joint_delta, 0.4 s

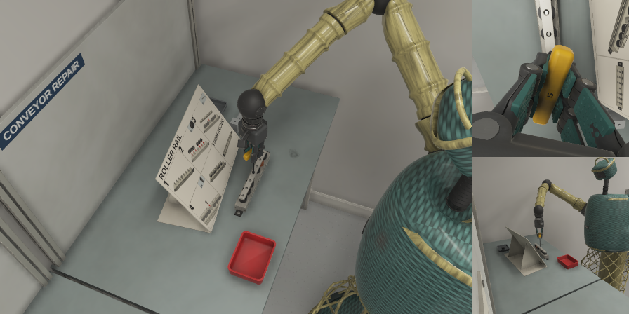R joints 127 31 51 118 113 64 -10, 627 -78 1030, -1 -3 -100, 98 -18 -1, 16. Torso joints 664. Base. Camera 141 669 2128, 37 -50 -78, -82 -58 -2

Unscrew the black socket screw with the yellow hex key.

R544468440494561450935484 B500500500
